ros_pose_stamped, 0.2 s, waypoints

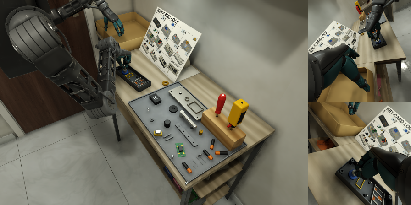R 424 94 59, 3 2 -100, 92 40 4, 2, tips 16 37 124, 24 54 125, 6 54 125, -10 43 56. L 473 336 153, 0 -1 -100, -42 91 -1, 96, tips 15 12 123, 21 -106 124, 4 -106 125, -13 -107 122. Base. Camera 33 -870 783, 37 60 -71, 85 -53 -1
right_pose: {position: {x: 0.4240, y: 0.0937, z: 0.0586}, orientation: {x: 0.547, y: 0.837, z: 0.017, w: 0.010}}
right_gripper: {position: 0.0021}
right_thumb: {thumb_x: 0.0159, thumb_y: 0.0369, thumb_z: 0.1238}
right_index: {index_x: 0.0238, index_y: 0.0540, index_z: 0.1253}
right_middle: {middle_x: 0.0061, middle_y: 0.0541, middle_z: 0.1248}
right_ring: {ring_x: -0.0100, ring_y: 0.0427, ring_z: 0.0558}
left_pose: {position: {x: 0.4735, y: 0.3355, z: 0.1530}, orientation: {x: -0.216, y: 0.976, z: -0.005, w: 0.001}}
left_gripper: {position: 0.0960}
left_thumb: {thumb_x: 0.0151, thumb_y: 0.0120, thumb_z: 0.1231}
left_index: {index_x: 0.0211, index_y: -0.1057, index_z: 0.1242}
left_middle: {middle_x: 0.0040, middle_y: -0.1062, middle_z: 0.1253}
left_ring: {ring_x: -0.0125, ring_y: -0.1069, ring_z: 0.1215}
base: {forward: 0.0000, left: 0.0000, turn_left: 0.000}

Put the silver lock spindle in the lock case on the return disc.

right_gripper: {position: 0.0024}
right_thumb: {thumb_x: 0.0159, thumb_y: 0.0354, thumb_z: 0.1238}
right_index: {index_x: 0.0238, index_y: 0.0546, index_z: 0.1253}
right_middle: {middle_x: 0.0061, middle_y: 0.0547, middle_z: 0.1248}
right_ring: {ring_x: -0.0100, ring_y: 0.0427, ring_z: 0.0557}
left_pose: {position: {x: 0.4735, y: 0.3353, z: 0.1529}, orientation: {x: -0.216, y: 0.976, z: -0.005, w: 0.001}}
base: {forward: -0.0001, left: 0.0000, turn_left: 0.000}
